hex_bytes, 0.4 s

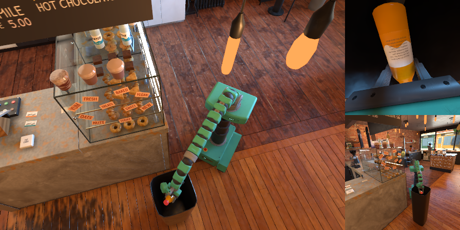R -52 1713 346, -29 86 -42, 82 0 -57, 55. Camera 2467, -2 84 54, 100 2 0

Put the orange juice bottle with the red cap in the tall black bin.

8E0801976800800800967
